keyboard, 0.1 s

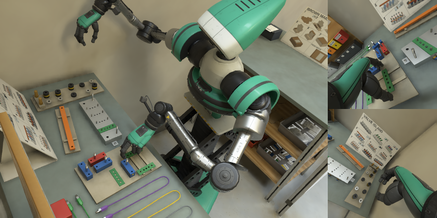R -230 678 1099, 0 100 -1, -81 -1 -59, 30, tips 15 24 124, 24 69 125, 6 69 125, -10 40 66, -21 39 59. L 26 906 702, -1 100 0, 78 1 63, 87, tips 15 4 124, 24 -98 126, 6 -98 125, -10 -40 66, -21 -39 60. Base. Camera 1801, 11 68 72, 99 -16 0

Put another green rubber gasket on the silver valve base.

L> f4 w1 x1
